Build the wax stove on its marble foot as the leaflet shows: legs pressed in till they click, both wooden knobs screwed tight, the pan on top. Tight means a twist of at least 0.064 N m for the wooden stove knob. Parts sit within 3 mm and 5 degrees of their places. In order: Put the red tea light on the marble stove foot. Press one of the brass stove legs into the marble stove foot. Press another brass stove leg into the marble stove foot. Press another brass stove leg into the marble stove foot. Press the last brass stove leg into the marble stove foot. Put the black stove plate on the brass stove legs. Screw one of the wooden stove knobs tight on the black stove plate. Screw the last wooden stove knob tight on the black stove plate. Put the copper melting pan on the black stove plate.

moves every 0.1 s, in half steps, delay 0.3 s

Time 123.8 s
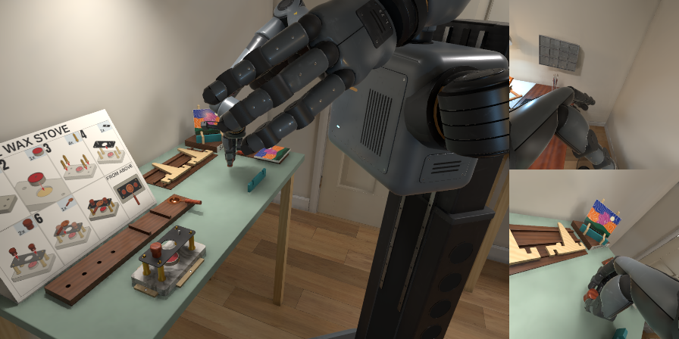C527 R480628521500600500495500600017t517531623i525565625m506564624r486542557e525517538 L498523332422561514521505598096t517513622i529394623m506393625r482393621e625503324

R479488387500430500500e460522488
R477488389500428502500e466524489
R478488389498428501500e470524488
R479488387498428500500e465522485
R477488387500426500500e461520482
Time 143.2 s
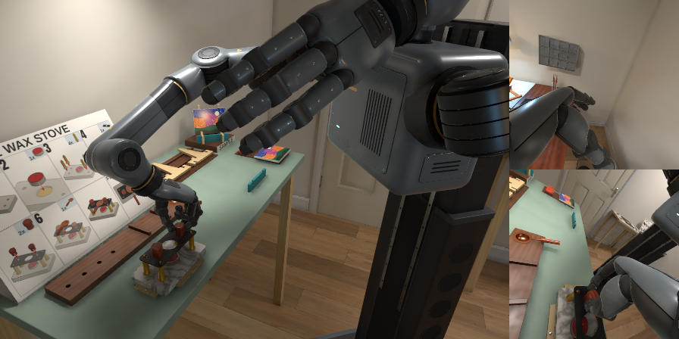C527 R458622417501600501590499543016t517531624i525562625m506564624r486542556e473546474 L498523332422561514521505598096t517513622i529394623m506393625r482393621e625503324

R502500500498610500500
R500502500498610501500
R500500500500604502500
R500500500498580500500
R500500498498552500500t502509497i500494498m500496498
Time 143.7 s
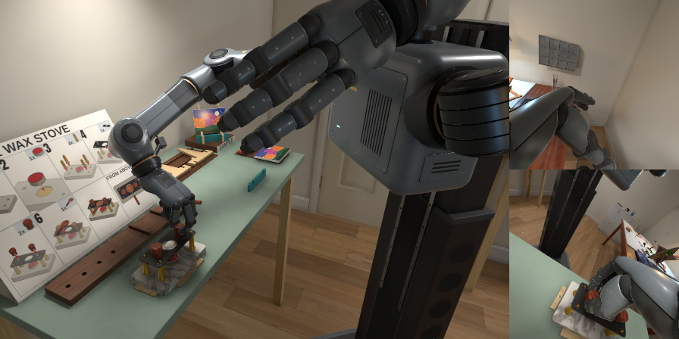C527 R459622417501600501582500443016t517531624i525562625m506564624r486542556e478549497 L498523332422561514521505598096t517513622i529394623m506393625r482393621e625503324

R499500498500524502500t501503499i500498499m500499499
R498500500500504502500t500499500i500501500m500501500
R498500500500490500500i500502500m500502500
R498500500500480500500t500499500i500502500m500502500
R500500500500460500500t500498500i500502500m500503500
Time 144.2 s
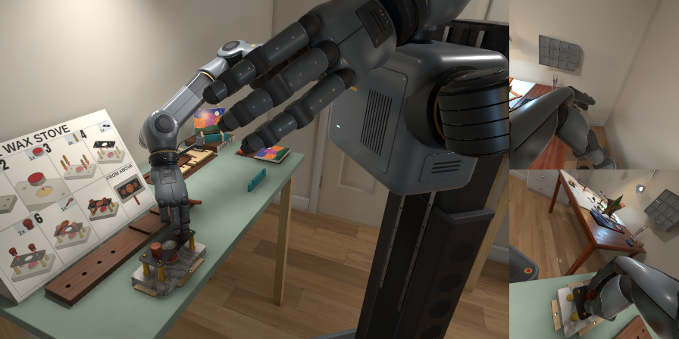C527 R459622417501600501532500405016t517530624i525562625m506564624r486542556e485546511 L498523332422561514521505598096t517513622i529394623m506393625r482393621e625503324

R500500500500438500500t500495500i501507500m500505500r500499502
R500502500500412500500t500491500i501510500m500508501r500499505
R498500500500394500500t500493500i501507500m500506501r500499505
R499500498502386500500m500503500r500499506
R500500498502384500500r500499505
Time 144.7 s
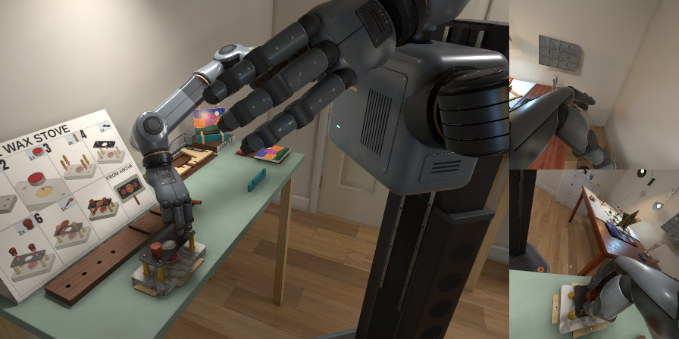C527 R459622417500600500553500415023t517528624i525566625m506567624r486542556e482548505 L498523332422561514521505598096t517513622i529394623m506393625r482393621e625503324

R500498500502382500500r500499504
R500498500502382500500
R500500500501384502500r500500501
R500500500501384502500r500500501
R500500500501384502500
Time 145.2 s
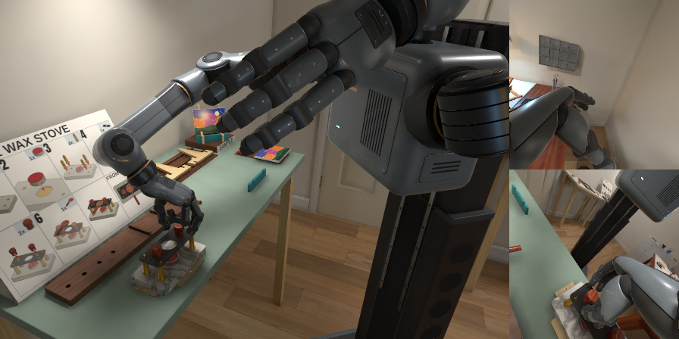C527 R458622416501600499599499512037t517520624i526574625m506573624r487540565e474549480 L498523332422561513521505598096t517513622i529394623m506393625r482393621e625503324

R500500500501384502500
R500498500501382502500
R500498500501382502500e499446496
R500500500502384500500
R502500500502384500500
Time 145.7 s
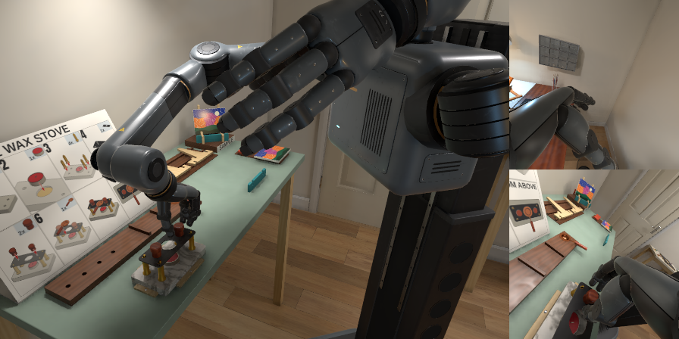C527 R458622416501600499535500594038t517520624i526574625m506573624r487540567e472541467 L498523332422561514521505598096t517513622i529394623m506393625r482393621e625503324

R502498500500386500500
R502498500500386500500
R502500500500384500500
R502500500498386500500t500503500i500496500m500497500
R502498500498386500500t500506500i499494500m500495500e524454576
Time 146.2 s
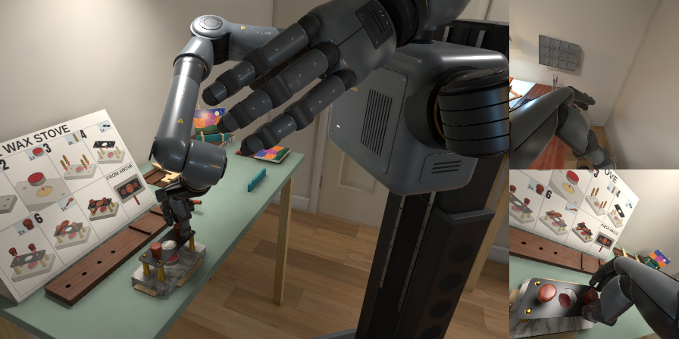C527 R458622416501600501431500572038t517520624i526574625m506573624r487540567e472527471 L498523332422561514521505598096t517513622i529394623m506393625r482393621e625503324

R501498502498388500500t500502500i500498500m500498500
R501498502498410500500t500505499i500497499m500498499r500500499
R500500502498438500500t500502500i500499500m500498500r500501500
R498500500498468500500t500504500i500497500m500498500
Rt501507498i500495499m500497499r500500498
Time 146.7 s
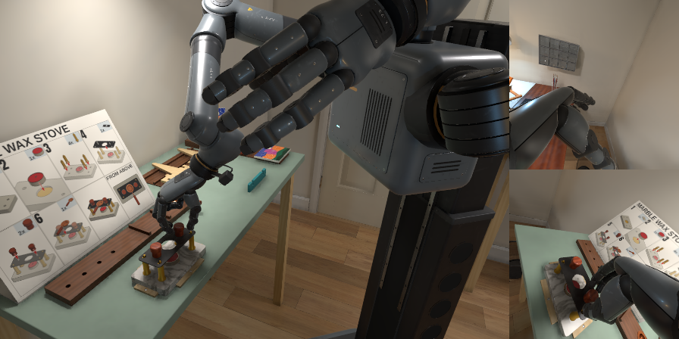C527 R459622416501600501404501472030t517524624i526569625m506570624r487540567e478515490 L498523332422561514521505598096t517513622i529394623m506393625r482393621e625503324

Rt500499500i500500499m500500501r500499500
R498500501500502500500i500502500
Ri500502501m500499501
R500500500i500502501m500494500
Ri500501500
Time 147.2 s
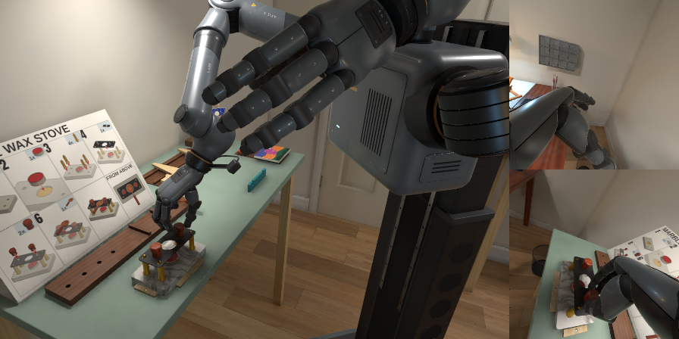C527 R459622416500600501417501445021t517529623i525566624m506567624r487540565e480513495 L498523332422561514521505598096t517513622i529394623m506393625r482393621e625503324

Rm500494500
Rt500504500i500497500m500498499
Rt501510498i500494499m500496498r500501498
Rt501516496i499491498m500494496r500500497
Rt501513496i500494498m500494497r500500497
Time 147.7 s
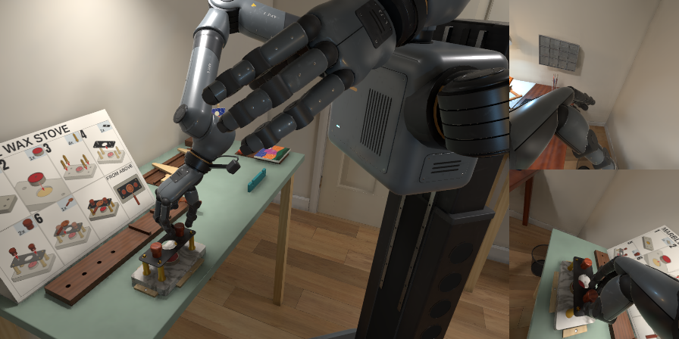C527 R458622416500600501416501445024t517525624i526569625m506563625r487540566e480513495 L498523332422561514521505598096t517513622i529394623m506393625r482393621e625503324

R500498500500504500500t501510498i500496499r500500497
R499500498500522500500t501509498r500500497
R497502497500546500500r500500497e486514474
R497500497500578500500r500500497
R497500497502604500500t501511497i500496499m500493498
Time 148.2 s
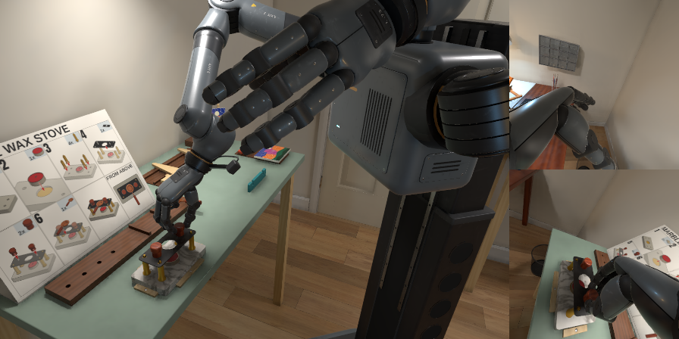C527 R459622416500600501416501446017t517530623i525564624m506562624r487540563e480513495 L498523332422561514521505598096t517513622i529394623m506393625r482393621e625503324

R499500498502614500500t501513496i500495499r500501498
R499500498501616502500t501515496i500494499m500492497r500501498e479542418
R499500498501616502500
R498500500500616500500t502516495m500491496r500501499
R498500500500616500500i500494498
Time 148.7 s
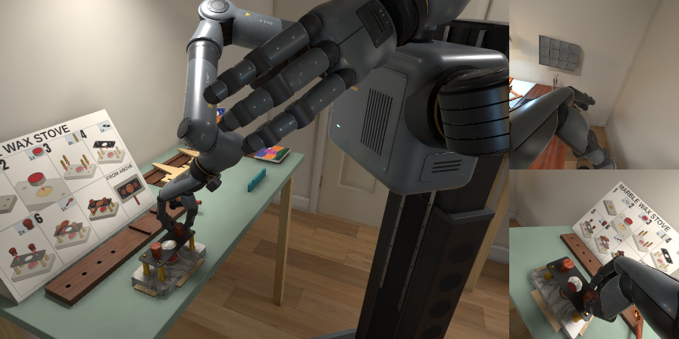C527 R458622416501600501402501520017t517530623i525563624m506562624r487540559e474521482 L498523332422561514521505598096t517513622i529394623m506393625r482393621e625503324

R496502499500616500500
R498502500500618500500t503515496r500501499
R498500501500618500500e501536482
R498500501500616500500e501526496
R498500500500616500500
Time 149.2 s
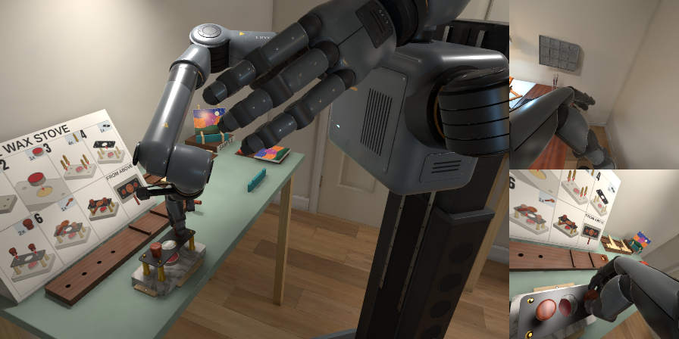C527 R458622416500600501474499596016t516530623i525563624m506562624r487542557e472534467 L498523332422561514521505598096t517513622i529394623m506393625r482393621e625503324

R498500500498616500500
R498502501498616500500
R500502502498618500500
R500500502498614500500
R500500502500602500500
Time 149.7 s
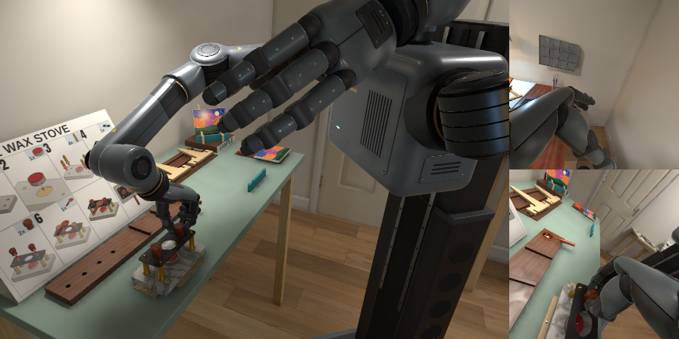C527 R458622416500600501567499575016t517531623i525564624m506562624r486543556e472544469 L498523332422561514521505598096t517513622i529394623m506393625r482393621e625504324

R500500502500588500500
R500500502498574500500
R500500500498564500500
R498500500498556501500
R500500502498548501500t506515496i499492498m500494498
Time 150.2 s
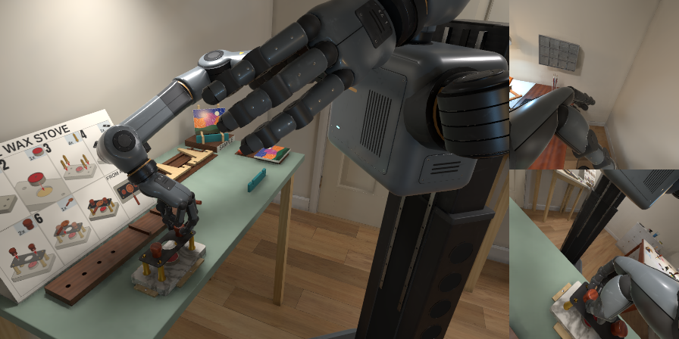C527 R458622416501600501597500474016t515531623i525563624m506562624r486543556e475549488 L498523332422561514521505598096t517513622i529394623m506393625r482393621e625504324

R501500502500540500500
R501500502500530500500
R501500502498518500500
Rt508514496i499490497m500497499
hold
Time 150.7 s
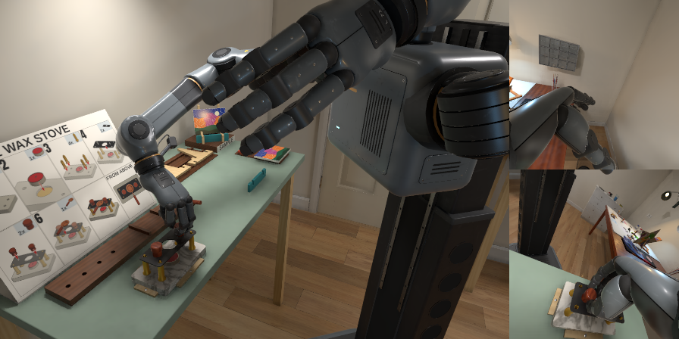C527 R458622416501600501575500434014t514531623i525565624m506558623r486543556e479549500 L498523332422561514521505598096t517513622i529394623m506393625r482393621e625504324

hold
Rt504507498i500495498m500499499
R503498503t499500500i500499500m500501500
Rt499499500i500501500
R501496502t500499500i500502500m500502500
R502496500t501498500i500502500m500502500
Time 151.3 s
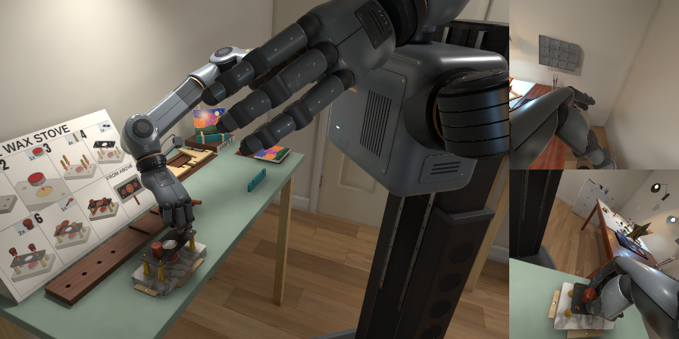C527 R458622416501600500567499426014t514531623i525565624m506558623r486543556e480549502 L498523332422561514521505598096t517513622i529394623m506393625r482393621e625504324

R502494500t501498500i500503500m500503500
R502480500t502491500i501508500m500512500r500499504
R501466504501496502500t502497500i500502500m500509501r500499505
R501462527504478509500t502495500i500504500m500509501r500499505
R503468552508460517500i500500499m500503501r500499505
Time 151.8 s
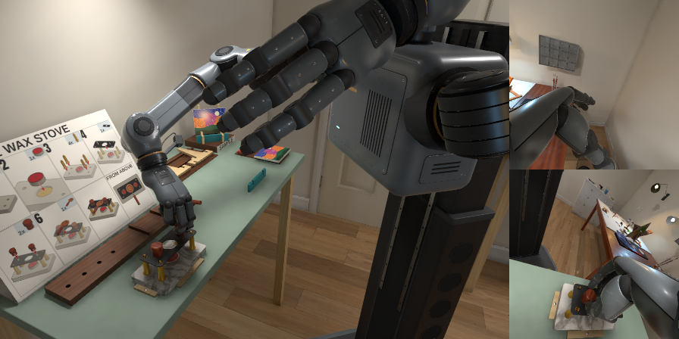C527 R458621416501600500567499426020t514528623i525568625m506561624r486543556e481549503 L498523332422561514521505598096t517513622i529394623m506393625r482393621e625504323

R505480563509450523500i500501500r500499505
R506490567506444524500r500499504
R506496567504442524500
R506500566504442526500r500500501
R505502563500442525500
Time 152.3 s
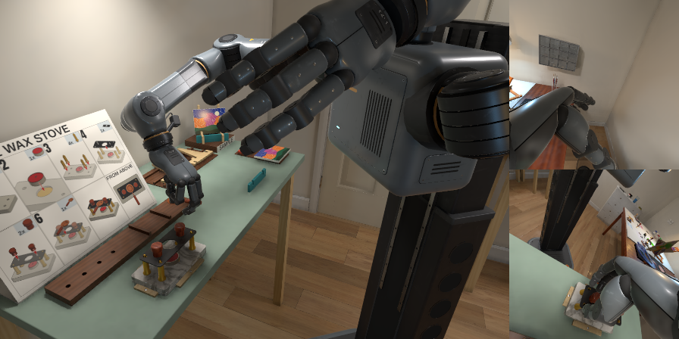C527 R459613427486599503586513450034t516522623i526573624m506572625r487541565e482541507 L498523332422561514521505598096t517513622i529394623m506393625r482393621e625504324

R505502563498442524500
R505502563496442524500
R503502563492442523500
R503506563490442522500
R503512563486442521500
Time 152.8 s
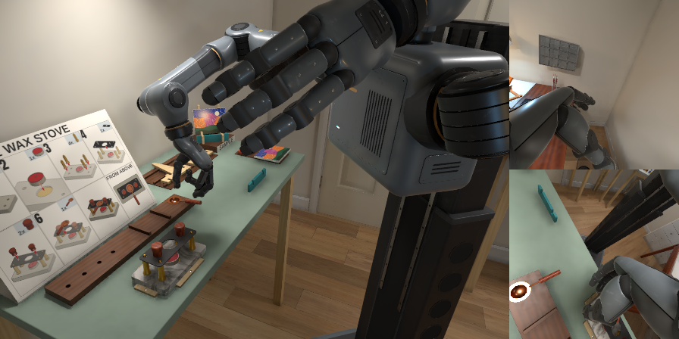C527 R459613445465593488594535501035t516522623i526573625m506572625r487540566e489534517 L498523332422561514521505598096t517513622i529394623m506393625r482393621e625504324

R501520562485442519500
R499528560483442516500
R498540555482442516500
R498552547480444514500
R498558532481452510500
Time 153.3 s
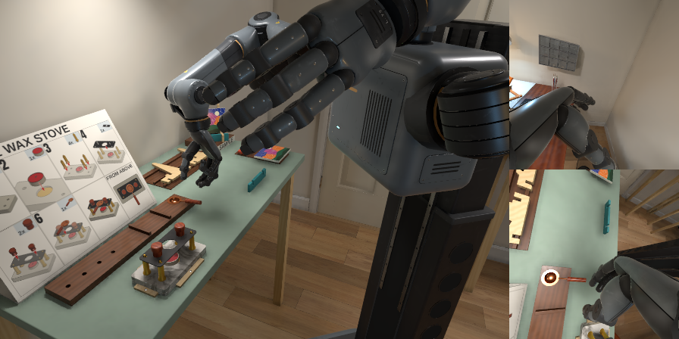C527 R460616461463582456572556542035t516522623i526573625m506572625r487540566e505528531 L498523332422561514521505598096t517513622i529394623m506393625r482393621e625504324

R496552517486462507500e498510501
R498532508493478504500
hold
hold
hold
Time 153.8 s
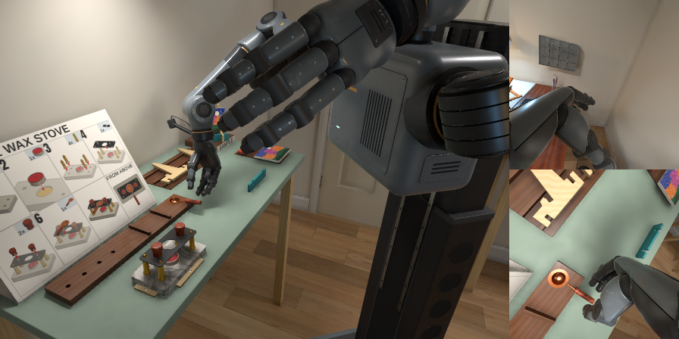C527 R460629469481569431543569557035t516522623i526573625m506572625r487540566e512527535 L498523332422561514521505598096t517513622i529394623m506393625r482393621e625504324

hold
hold
R498510493
R497518487500500502500
R498524485
R496526483t500502500i500497500m500497500
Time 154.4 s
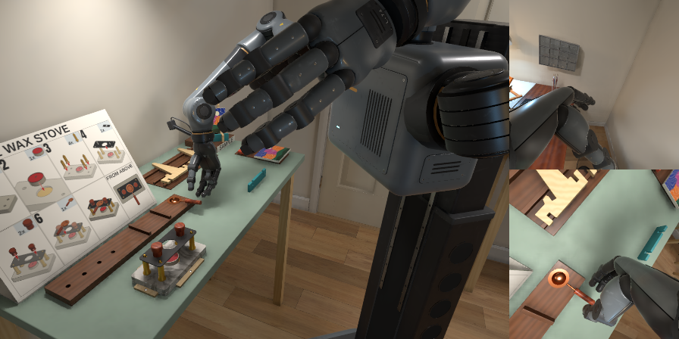C527 R460629469481569430542570558035t516522623i526573625m506572625r487540566e512528535 L498523332422561514521505598096t517513622i529394623m506393625r482393621e625503324

R497520487t500504500i500495500m500495500
R498510493i500495500m500495500
Rt500504500i500495500m500496500
Rm500497500
Rt500503500i500495500m500496500
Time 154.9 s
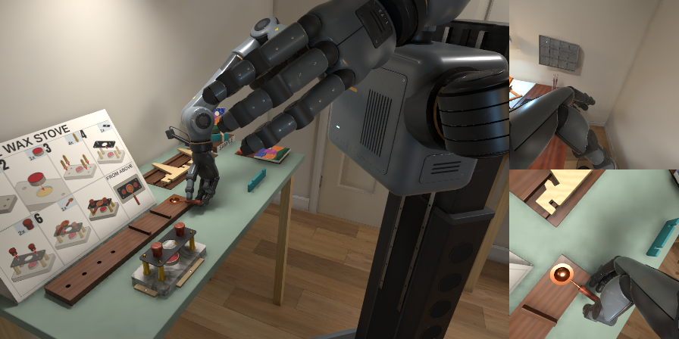C527 R459635465481569430542570558030t516523623i526570625m506570625r487540566e508532533 L498523332422561514521505598096t517513622i529394623m506393625r482393621e625503324

Rt500503500i500495500m500495500
Rt500503500i500495500m500495500
Rt500504500i499495500m500494500
Rt500504500i499495500m500494500
Ri499494500m500494500
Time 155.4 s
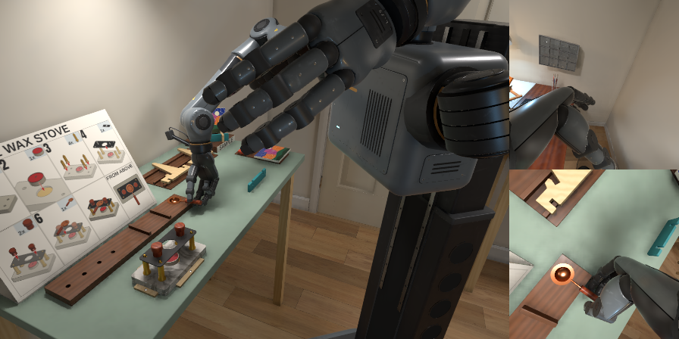C527 R459635465481569430542570558019t516528623i525563625m506563625r487540566e508532533 L498523332422561514521505598096t517513622i529394623m506393625r482393621e625503324

Rt500504501i499494500m500494500
Rt500501500i500498499m500499499
Rt501506498i500498498m500498498r500500499
Rt501511496i500497498m500497497r500500497
Rt501511496i500496498m500496498
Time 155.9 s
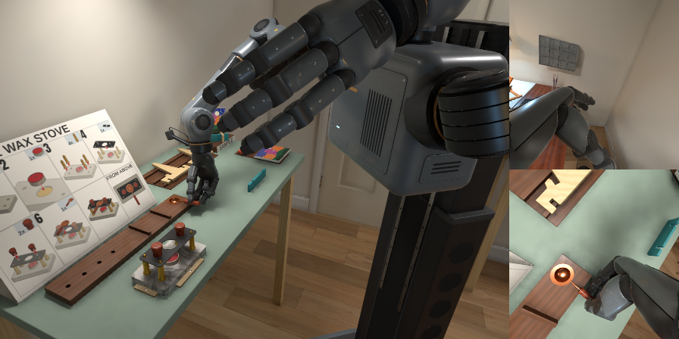C527 R459635465481569430542570558009t516531624i524556625m506555626r487540566e508532533 L498523332422561514521505598096t517513622i529394623m506393625r482393621e625503324

Rt501511497i500494498m500495498r500500497
Rr500500497
hold
Rr500500497
hold
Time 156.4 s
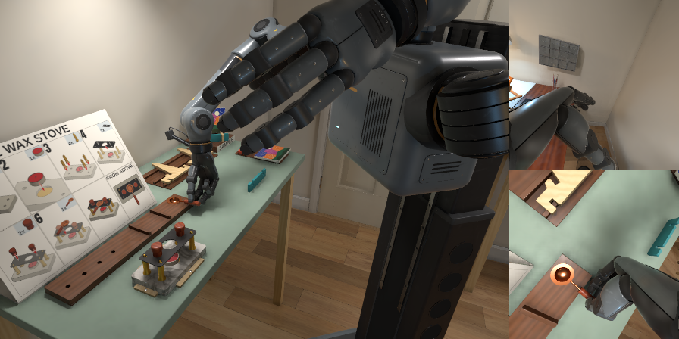C527 R459635465481569430542570558006t516533623i524556624m506555624r487540563e508532533 L498523332422561514521505598096t517513622i529394623m506393625r482393621e625503324

R500492500r500501497
R500484500
R500478500
R500476500r500501498
R500466498
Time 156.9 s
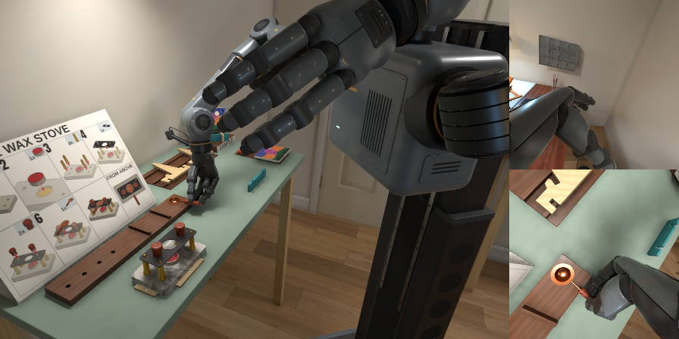C527 R459635465481569430542570558006t516533623i524556624m506555624r487541559e508532533 L498523332422561514521505598096t517513622i529394623m506393625r482393621e625503324

R501454494
R504438483i500497499m500498499r500501500
R507426465t500495502i500502501m500501502r500498510
R512430437t500498502i500499501m500501502
R516444413t500500502i500499501
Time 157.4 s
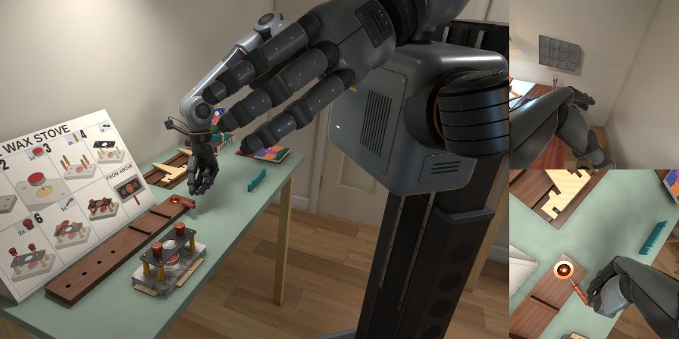C527 R459626465480569430542570557000t517540621i524552623m506551623r486542556e511528534 L498523332422561514521505598096t517513622i529394623m506393625r482393621e625503324

R518468397500498500500t500503501r500500503
R517488391t500504500e430524458
R518496389t500503499i500498499m500498499
R520498389t501507497i500496498m500496498r500500498
R522502390499498498500t501510496i499494498m500495497r500500497
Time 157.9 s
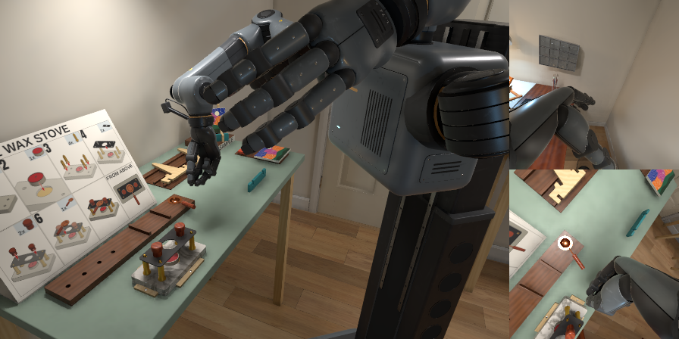C527 R462610446481569430541570558000t517539624i524552625m506552625r487540566e506527531 L498523332422561514521505598096t517513622i529394623m506393625r482393621e625503324

R522506390m500496498r500500497
R518514397r500500497
R516526413r500500497
R512536443r500500497e471522443
R507538473r500500497
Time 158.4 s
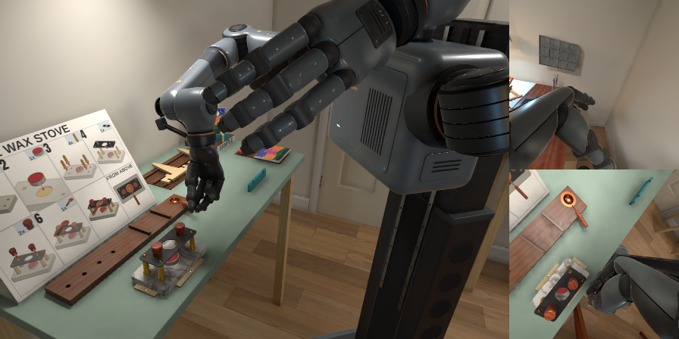C527 R468611415482569430541570558000t517541623i524552624m506549623r487540564e486536513 L498523332422561514521505598096t517513622i529394623m506393625r482393621e625503324

R502522490r500500497
hold
R500500502r500501498
hold
R500498502
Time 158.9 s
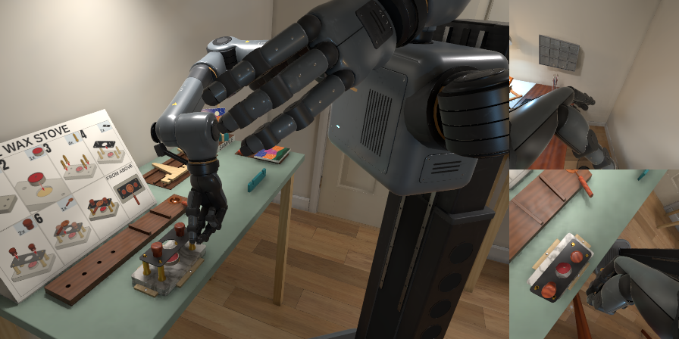C527 R470618401482569430541570558000t517541623i524551625m506549623r487540559e478542500 L498523332422561514521505598096t517513622i529394623m506393625r482393621e625503324

R498490510t501502499i500501500m500503500r500500502
R494482523502502499500t500490501i501515502m500514502r500499505
R489482551507506498500t500481501i502517501m500520502r500499508
R485486577509508496500t500482501i501515500m500519501
R481492598510510494500i501509499r500500504
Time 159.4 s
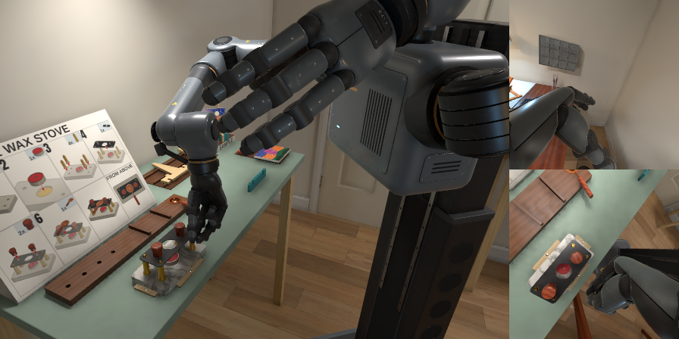C527 R470618402482569430541570558000t517541623i524552625m506550623r487541558e479542501 L498523332422561514521505598096t517513622i529394623m506393625r482393621e625503324

R478496610512512493500r500500502
R475498615515514491500
R475498615515514489500t500499500
R475504613515514489500
R474512611515514491500
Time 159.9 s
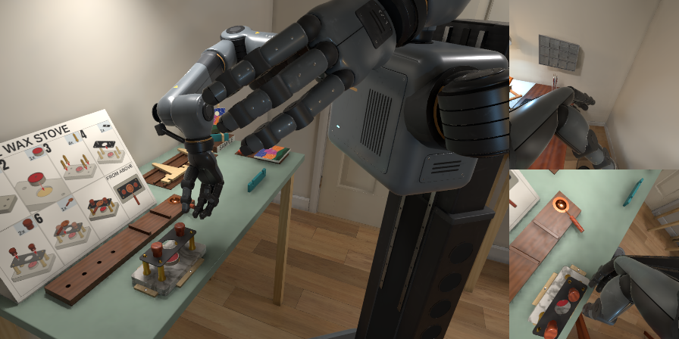C527 R466615421480574436548564560032t517523624i526570625m506572625r487540566e488535515 L498523332422561514521505598096t517513622i529394623m506393625r482393621e625503324

R477530599513512491500
R481548584512512493500
R488556555510510494500e497508497
R494552523505506495500
R499532506
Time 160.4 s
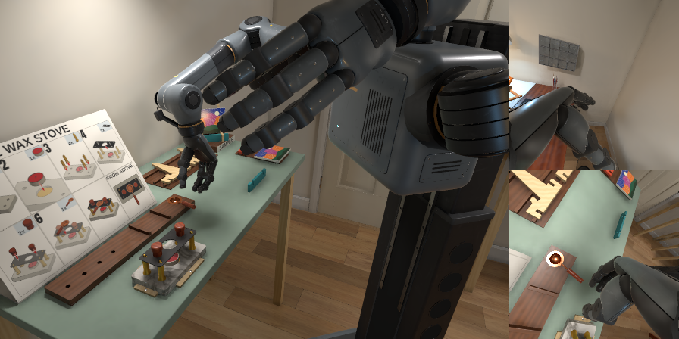C527 R459618455480584450562550560034t517522624i526572625m506572625r487540567e499531527 L498523332422561514521505598096t517513622i529394623m506393625r482393621e625503324

hold
hold
hold
R499510498
R496520493
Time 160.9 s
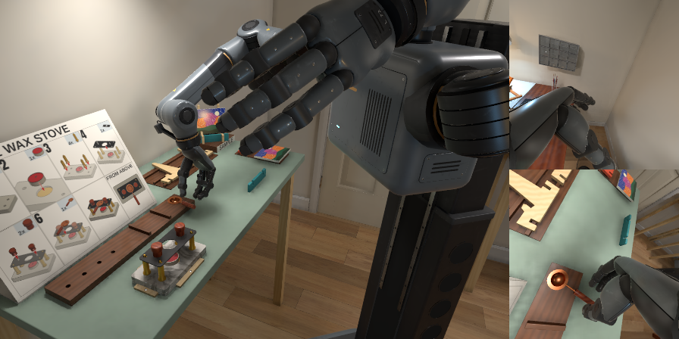C527 R457628463481587455567545559034t517522624i526572625m506572625r487540567e498533526 L498523332422561514521505598096t517513622i529394623m506393625r482393621e625503324

R497528489
R495528488t500503500i500496500m500497500
R496520493t500506500i499494500m500495500
R499512496m500495500
Rt500501500i500498500m500499500
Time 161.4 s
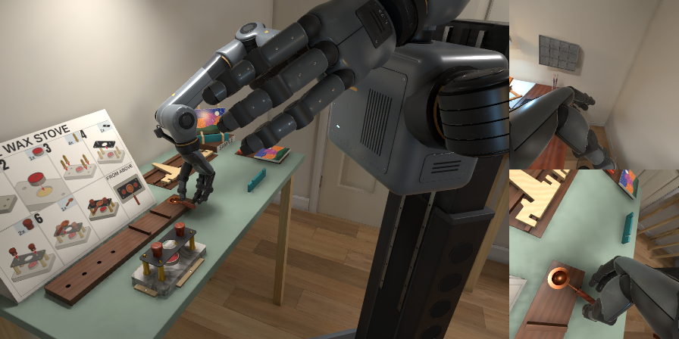C527 R457632461481587455567545559034t517522624i526572625m506572625r487540567e496535525 L498523332422561514521505598096t517513622i529394623m506393625r482393621e625503324

Rt500505499i500497499m500497499r500500499
Rt500501500i500497500m500497500r500501500
Rt500504500i499495500m500495500r500500501
Rt500503500i500496500m500495500r500500501
Rt500504500i499494500m500495500
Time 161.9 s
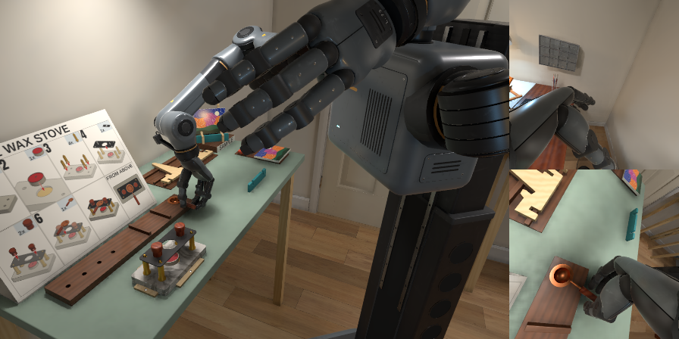C527 R456635460480587455567545559021t517528623i525565625m506567624r487540566e495537524 L498523332422561514521505598096t517513622i529394623m506393625r482393621e625503324

Rt500504500i499495500m500495500
Rt500504500i499495500m500495500
Rt500499500i500499500m500495500
Rt500502499i500497499m500499499
Rt501506499i500496499m500499499r500500499
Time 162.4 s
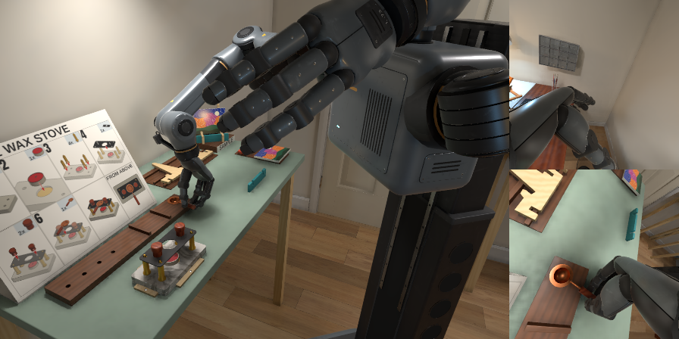C527 R456635460480587455567545559010t517532624i524558625m506559625r487540567e495537524 L498523332422561514521505598096t517513622i529394623m506393625r482393621e625503324

Rt501511497i500495498m500498498r500500497
Rt501513497i499494498m500496498
R500498500t501511497r500500497
R500490500t501511497i499493498m500495498r500500497
R500482500r500500497
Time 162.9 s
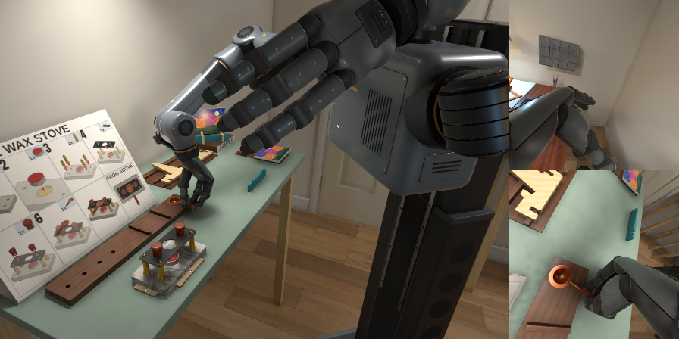C527 R456635460480587455567545559008t517533624i524557625m506558624r487540565e495537524 L498523332422561514521505598096t517513622i529394623m506393625r482393621e625503324

R500478500r500500497
R500474498
R501460496500498500500r500500497
R502444492502496500500
R507428473502492500500
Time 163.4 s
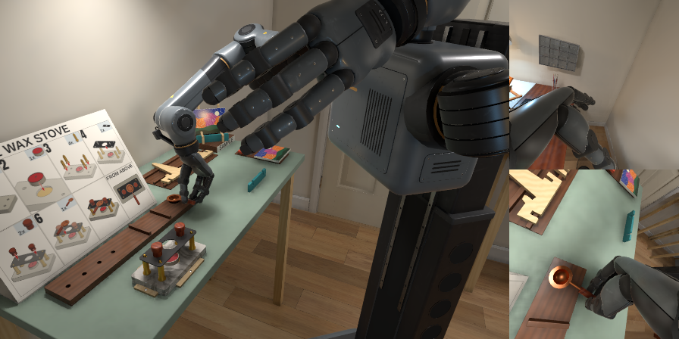C527 R456631460480587455567545559008t517533624i524557625m506558624r487540561e496536524 L498523332422561514521505598096t517513622i529394623m506393625r482393621e625503324

R513420448500488500500r500501498
R518434420500484500500
R524458399500484498500
R525480387500484498500m500496499r500502499e440514433
R526494383500482498500e438516420
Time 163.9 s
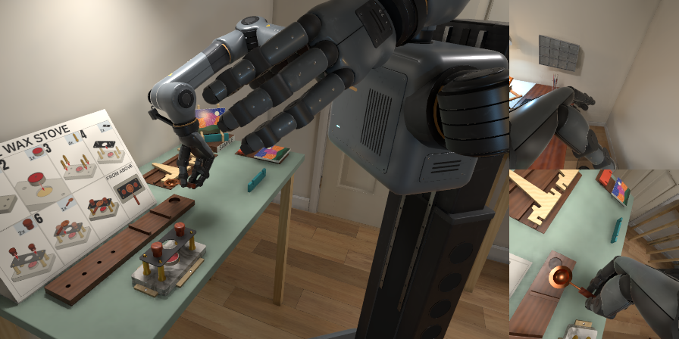C527 R458615454483587454563545563008t517533624i524557625m506557624r487541558e496530524 L498523332422561514521505598096t517513622i529394623m506393625r482393621e625503324

R527500383498482500500
R529502384498484500500
R527512391500486500500
R522524405500488500500
R517536434498490500500
